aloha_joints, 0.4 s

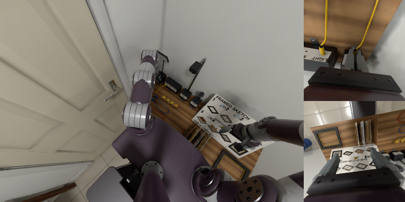R joints 2 4 21 129 0 26 -2, 320 -199 333, 0 0 -100, 0 100 0, 94. L joints 34 84 1 68 29 18 -62, 513 453 54, 25 -1 -97, 2 100 -1, 10. Torso joints 852. Base. Camera -11 43 927, 33 30 -90, 67 -74 0
[0.593, 1.461, 0.010, 1.184, 0.509, 0.314, -1.080, 0.11, 0.043, 0.067, 0.361, 2.254, -0.002, 0.459, -0.041, 1.00, 0.852, 0.000, 0.000, 0.000]

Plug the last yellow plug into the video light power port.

[0.589, 1.469, 0.003, 1.172, 0.494, 0.320, -1.059, 0.00, 0.043, 0.069, 0.361, 2.252, -0.002, 0.460, -0.041, 1.00, 0.852, 0.000, 0.000, 0.000]
